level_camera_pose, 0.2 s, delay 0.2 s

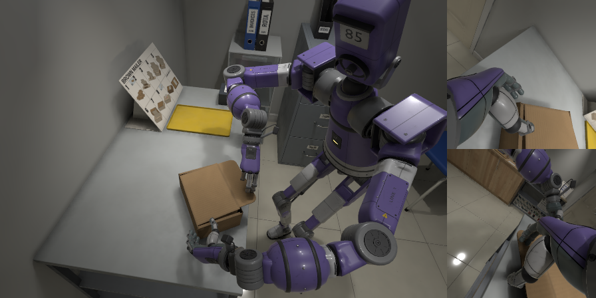R 127 693 533, -1 100 -5, -11 -6 -99, 70, tips 15 4 124, 23 89 125, 6 89 125, -10 40 66. L -35 705 352, -16 32 93, 79 -52 32, 60, tips 15 -9 124, 21 -85 126, 4 -85 125, -12 -86 121. Base. Camera 805, 3 71 70, 100 -4 0
R532673383499600495489494401070t500500500i500500500m500500500r500500500 L491676338484532593579448532060t500500500i500500500m500500500r500500500 B500500500

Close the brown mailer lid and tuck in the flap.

R533675384499600494490494401070t500501500i500500501 L487683350483532593578447532084t500512500i500488500m500488500r500488500
